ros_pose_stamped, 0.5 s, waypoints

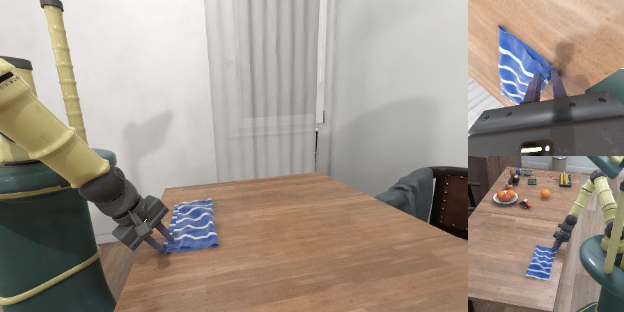R 415 134 23, 3 50 -87, -6 -86 -50, 21. Camera 847 -145 339, -57 80 -21, 82 57 -5
pose: {position: {x: 0.4149, y: 0.1337, z: 0.0225}, orientation: {x: -0.966, y: 0.034, z: -0.009, w: 0.258}}
gripper: {position: 0.0212}

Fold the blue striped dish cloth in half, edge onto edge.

pose: {position: {x: 0.4155, y: 0.1416, z: 0.0230}, orientation: {x: -0.969, y: 0.034, z: -0.009, w: 0.245}}
